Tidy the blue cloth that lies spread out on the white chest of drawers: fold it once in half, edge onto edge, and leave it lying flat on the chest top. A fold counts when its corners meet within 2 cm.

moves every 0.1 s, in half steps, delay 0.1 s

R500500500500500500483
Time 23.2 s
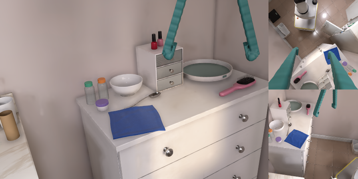C525 R552564423500600500404500528190e566466295

R488516499502506504500
R468542500507514509466
R449566498514520512500
R439580499518526516460
R433586498521528520460
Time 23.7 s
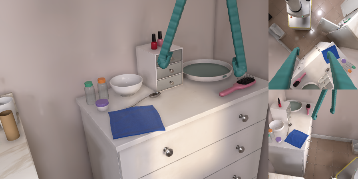C525 R544574423494600506408493538174e566465291

R436588500521530522460
R437584498521530520461
R439582499521532520460
R440578501521532520462
R446576503523532519460
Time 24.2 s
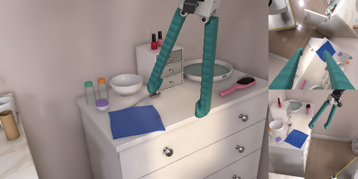C525 R528596423483595525424471558130e567463275

R448572502523530519463
R452568502522530517467
R454566504521530520500
R456564505521530520500
R463558507521528522500
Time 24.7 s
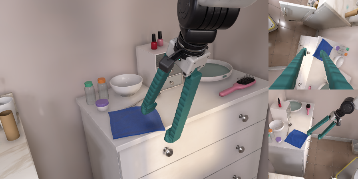C525 R515615424479586547448450569085e567462266

R465554506521528524500
R471552508521526526500
R471550510519526526500
R479542513517522522500
R479528511514516518500
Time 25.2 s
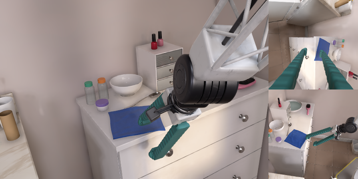C525 R508629426477572566478431568083e565462270

R487516506510510513500
R492506503503504508500
hold
hold
R500500500
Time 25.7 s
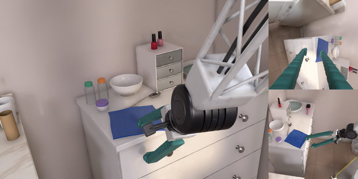C525 R505632428476567571488426566083e562463276

R500502504
R497508521
R495516537
R493524543
R493522539
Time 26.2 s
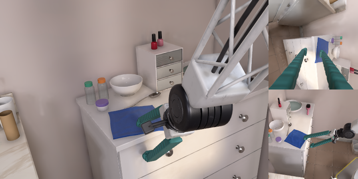C525 R505634433476567570487426566083e560464281

R495522527
R498522514
R500520504
R500516498
R502508488
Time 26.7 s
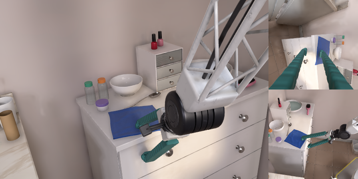C525 R504639438476567571487426566084e556466291

R504508483
R505506477
R503506477
R503506475
R503506477
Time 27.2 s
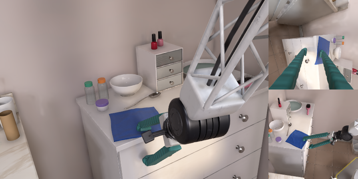C525 R504640433476566571487425565084e557465289

R505506475
R503502479498500500484
R501482490
R498466500496500500471
R499464506
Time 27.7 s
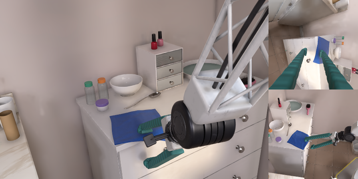C525 R505637430476566571488425565083e558464285

R499478506498500500460
R499486508500500500464
R499488506500500500460
R499490506500500500468
R499490506502500500463
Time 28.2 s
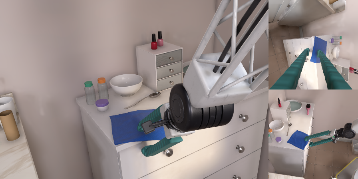C525 R505632431476567570488426566046e560463280

R499492508
R499492508500500500467
R499492508
R499492506
hold
